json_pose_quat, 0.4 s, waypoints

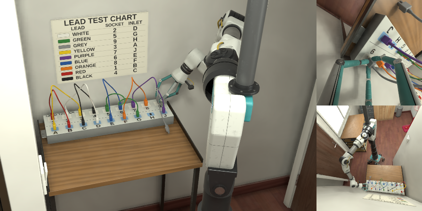R 289 -769 894, 58 11 -81, 70 44 56, 15, tips 0 -7 195, 16 5 197, -16 6 197. Base. Camera 100 1110 2116, 8 -83 -56, -99 -12 3
{"arm": {"position": [0.289, -0.769, 0.894], "rotation": [0.232, 0.487, 0.817, 0.203], "gripper": 0.015, "thumb": [0.000, -0.007, 0.195], "index": [0.016, 0.005, 0.197], "middle": [-0.016, 0.006, 0.197]}, "base": [0.000, 0.000, 0.000]}

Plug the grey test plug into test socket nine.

{"arm": {"position": [0.290, -0.769, 0.884], "rotation": [0.211, 0.490, 0.827, 0.178], "thumb": [0.000, -0.001, 0.192], "index": [-0.020, -0.004, 0.181], "middle": [0.020, -0.005, 0.181]}}
